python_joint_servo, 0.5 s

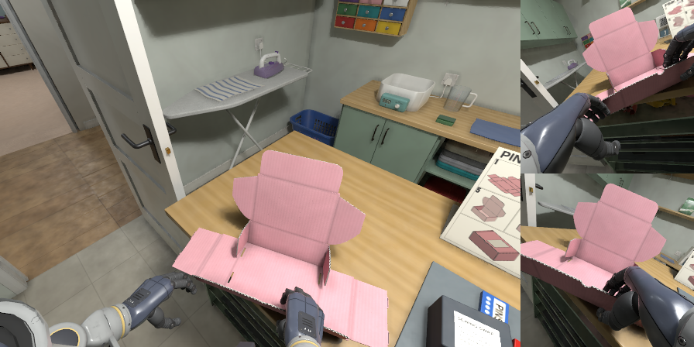R joints -19 -17 -36 120 -47 -64 66, 332 23 903, 28 28 -92, 96 -12 26, 30, tips 15 25 124, 21 70 125, 4 70 125, -13 70 122, -28 73 109. L joints 9 -35 35 124 72 -68 -50, 296 249 895, 25 -34 -91, -94 12 -31, 52, tips 15 -14 125, 21 -81 125, 4 -81 125, -13 -81 122, -27 -83 109. Torso joints 618. Base. Head 14 40. Camera 113 21 1489, 74 18 -65, 24 -97 0
right.servo_j([-0.339, -0.297, -0.635, 2.100, -0.816, -1.124, 1.147])
right.gripper.move(0.030)
right.move_thumb(0.015, 0.025, 0.124)
right.move_index(0.021, 0.070, 0.125)
right.move_middle(0.004, 0.070, 0.125)
right.move_ring(-0.013, 0.070, 0.122)
right.move_little(-0.028, 0.073, 0.109)
left.servo_j([0.149, -0.610, 0.618, 2.167, 1.255, -1.194, -0.868])
left.gripper.move(0.052)
left.move_thumb(0.015, -0.014, 0.125)
left.move_index(0.021, -0.081, 0.125)
left.move_middle(0.004, -0.081, 0.125)
left.move_ring(-0.013, -0.081, 0.122)
left.move_little(-0.027, -0.083, 0.109)
torso.move(0.618)
base.move(0.000, 0.000, 0.000)
head.move(0.244, 0.702)

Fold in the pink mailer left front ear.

right.servo_j([-0.339, -0.297, -0.636, 2.098, -0.816, -1.123, 1.149])
right.gripper.move(0.018)
right.move_thumb(0.015, 0.031, 0.125)
right.move_index(0.021, 0.063, 0.125)
right.move_middle(0.004, 0.061, 0.126)
right.move_ring(-0.013, 0.062, 0.122)
right.move_little(-0.028, 0.066, 0.109)
left.servo_j([0.148, -0.610, 0.614, 2.167, 1.252, -1.191, -0.867])
left.move_index(0.021, -0.080, 0.125)
